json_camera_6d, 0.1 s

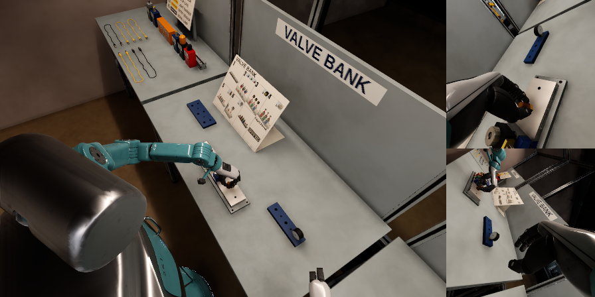R 273 396 711, 34 19 92, 1 -98 20, 30, tips 15 24 125, 24 69 125, 6 69 125. L 25 150 1040, -1 61 80, -100 1 -2, 8, tips 16 -33 124, 24 -55 126, 7 -58 125. Base. Camera 977, 0 -61 -79
{"right": {"position": [0.273, 0.396, 0.711], "rotation": [-0.939, 0.061, 0.338, 0.009, -0.979, 0.203], "gripper": 0.030, "thumb": [0.015, 0.024, 0.125], "index": [0.024, 0.069, 0.125], "middle": [0.006, 0.069, 0.125]}, "left": {"position": [0.025, 0.150, 1.040], "rotation": [0.023, 0.796, -0.605, -1.000, 0.011, -0.023], "gripper": 0.008, "thumb": [0.016, -0.033, 0.124], "index": [0.024, -0.055, 0.126], "middle": [0.007, -0.058, 0.125]}, "base": [0.000, 0.000, 0.000]}

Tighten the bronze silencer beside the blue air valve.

{"right": {"position": [0.273, 0.396, 0.711], "rotation": [-0.939, 0.061, 0.338, 0.009, -0.979, 0.203], "gripper": 0.030, "thumb": [0.015, 0.024, 0.124], "index": [0.024, 0.069, 0.126], "middle": [0.006, 0.069, 0.125]}, "left": {"position": [0.024, 0.149, 1.041], "rotation": [-0.426, 0.715, -0.555, -0.905, -0.343, 0.252], "gripper": 0.000, "thumb": [0.017, -0.051, 0.118], "index": [0.022, -0.046, 0.122], "middle": [0.006, -0.049, 0.121]}, "base": [0.000, 0.000, 0.000]}
